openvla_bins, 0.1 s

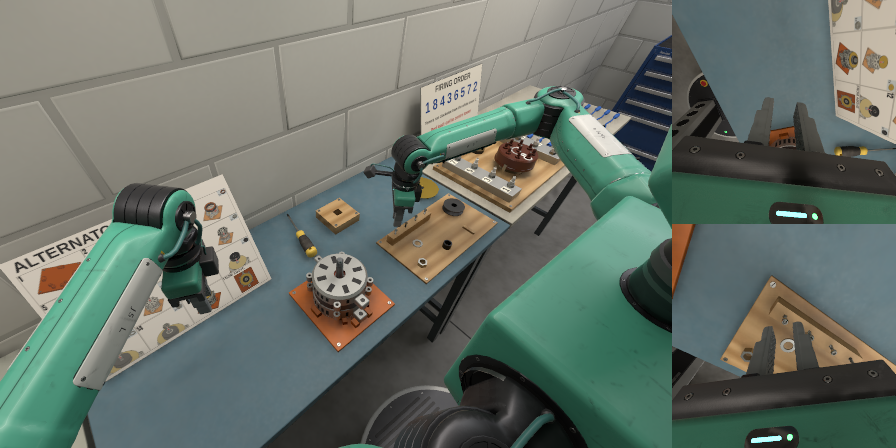R 171 -15 873, -1 71 71, 8 -71 70, 21. L -232 132 549, -1 71 71, -28 -68 67, 24. Base. Camera 700, 1 -70 -71

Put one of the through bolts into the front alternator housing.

128 131 132 128 128 129 48 128 128 128 128 128 128 55 128 128 128
